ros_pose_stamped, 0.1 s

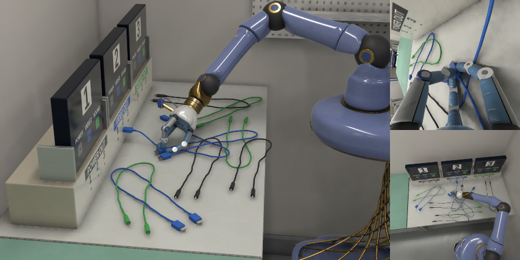R 670 219 816, 43 68 -59, -31 -50 -81, 11, tips 0 -7 142, 17 2 146, -15 4 146. Base. Camera 327 1836 1645, 14 -90 -42, -99 -16 1
pose: {position: {x: 0.6704, y: 0.2185, z: 0.8159}, orientation: {x: -0.856, y: 0.246, z: -0.127, w: 0.436}}
gripper: {position: 0.0108}
thumb: {thumb_x: 0.0000, thumb_y: -0.0074, thumb_z: 0.1421}
index: {index_x: 0.0172, index_y: 0.0019, index_z: 0.1459}
middle: {middle_x: -0.0150, middle_y: 0.0040, middle_z: 0.1456}
base: {forward: 0.0000, left: 0.0000, turn_left: 0.000}

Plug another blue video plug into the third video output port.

pose: {position: {x: 0.6705, y: 0.2186, z: 0.8176}, orientation: {x: -0.856, y: 0.246, z: -0.126, w: 0.437}}
gripper: {position: 0.0000}
thumb: {thumb_x: 0.0000, thumb_y: -0.0058, thumb_z: 0.1413}
index: {index_x: 0.0012, index_y: 0.0009, index_z: 0.1389}
middle: {middle_x: -0.0010, middle_y: 0.0000, middle_z: 0.1396}
